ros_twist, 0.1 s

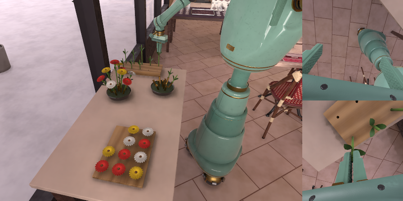R 360 -483 972, 0 0 -100, 62 -79 0, 5. L 312 386 1394, 0 0 -100, 0 -100 0, 110. Base. Camera 835 741 1551, -25 -73 -63, -95 32 0

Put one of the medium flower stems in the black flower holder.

right_twist: {linear: {x: 0.010, y: 0.093, z: 0.106}, angular: {x: 0.07, y: -0.04, z: -0.18}}
right_gripper: {position: 0.000}
left_twist: {linear: {x: 0.000, y: 0.000, z: 0.000}, angular: {x: 0.00, y: 0.00, z: 0.00}}
left_gripper: {position: 0.110}
cmd_vel: {linear: {x: 0.000, y: 0.000}, angular: {z: 0.00}}
